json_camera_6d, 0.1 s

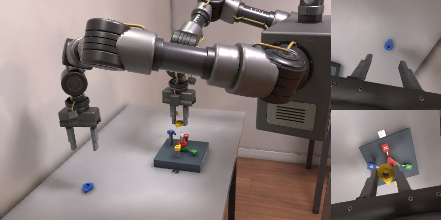R 53 41 1180, 5 92 38, 91 12 -40, 34. L -249 110 995, 5 93 37, -99 0 14, 59. Camera 626, -5 -93 -38
{"right": {"position": [0.053, 0.041, 1.180], "rotation": [0.412, -0.367, 0.834, 0.910, 0.117, -0.398], "gripper": 0.034}, "left": {"position": [-0.249, 0.110, 0.995], "rotation": [-0.127, 0.374, -0.918, -0.990, 0.000, 0.138], "gripper": 0.059}}

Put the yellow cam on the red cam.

{"right": {"position": [0.057, 0.049, 1.159], "rotation": [0.315, -0.376, 0.871, 0.948, 0.074, -0.311], "gripper": 0.000}, "left": {"position": [-0.249, 0.110, 0.995], "rotation": [-0.127, 0.374, -0.919, -0.991, 0.000, 0.137], "gripper": 0.059}}
